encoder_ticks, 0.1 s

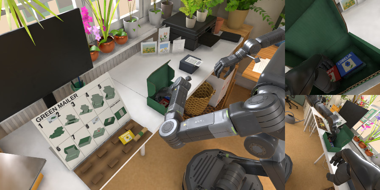R joints 39 98 -64 140 75 -21 -5, 295 -245 877, 11 13 -99, 64 75 17, 31, tips 15 24 124, 21 70 126, 4 70 125, -13 71 122, -28 72 109. L joints 52 24 -73 98 19 -79 69, 497 50 760, 0 1 -100, -100 2 0, 47, tips 15 -14 125, 21 -76 125, 4 -76 125, -12 -76 122, -28 -72 109. Torso joints 270. Base. Camera 52 760 1609, 48 -54 -69, -76 -65 -2
2491,3157,1319,3643,2905,1811,1993,31,15,24,124,21,70,126,4,70,125,-13,71,122,-28,72,109,2642,2324,1221,3168,2264,1152,2830,47,15,-14,125,21,-76,125,4,-76,125,-12,-76,122,-28,-72,109,270,0,0,2048

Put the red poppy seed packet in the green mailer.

2492,3157,1319,3643,2905,1811,1993,31,15,25,124,21,70,126,4,70,125,-13,71,122,-28,73,109,2643,2324,1220,3168,2264,1152,2830,50,14,-12,125,21,-77,125,4,-78,125,-12,-78,122,-28,-74,109,270,0,0,2048
